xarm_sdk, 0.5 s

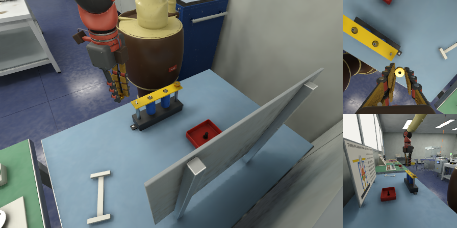R 388 -416 1001, -1 0 -100, 49 -87 0, 22. Camera 785 -570 1377, -46 45 -76, 67 74 4
arm.set_servo_cartesian([388.5, -416.0, 1001.1, -180.0, 0.4, 29.0])
arm.set_gripper_position(145)

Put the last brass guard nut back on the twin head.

arm.set_servo_cartesian([409.1, -377.6, 997.7, -179.9, 0.3, 51.1])
arm.set_gripper_position(87)
